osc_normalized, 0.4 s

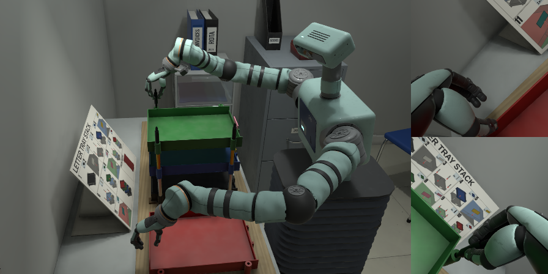R 659 -132 319, 5 0 -100, 100 7 5, 6, tips 13 28 104, 18 47 105, 4 48 105. L 663 370 92, 0 0 -100, -100 -6 0, 29, tips 12 -18 104, 18 -60 105, 4 -60 105. Base. Camera 564 1072 888, -7 -85 -53, -100 6 3

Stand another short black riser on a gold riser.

[0.002, 0.007, -0.031, -0.010, -0.005, 0.000, 1.00, 0.000, 0.000, 0.000, 0.000, 0.000, 0.000, 0.000, 0.000, 0.000, 0.000, 0.000, 0.000, 0.000, 0.000, 0.000, 0.29, 0.000, 0.000, 0.000, 0.000, 0.000, 0.000, 0.000, 0.000, 0.000, 0.000, 0.000, 0.000]
